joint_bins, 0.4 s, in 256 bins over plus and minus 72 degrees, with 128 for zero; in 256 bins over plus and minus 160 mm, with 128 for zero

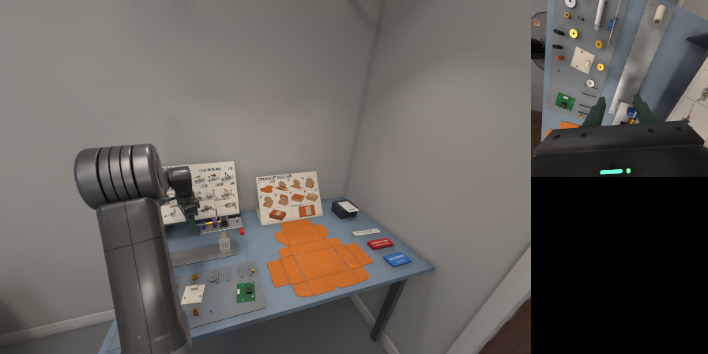R joints 14 35 70 0 74 -104, 571 -195 221, 0 0 -100, 100 -1 0, 50. Torso joints 416. Camera -96 -59 707, 71 -58 -40, -63 -78 0

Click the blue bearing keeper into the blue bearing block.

117 128 143 128 113 110 116 128
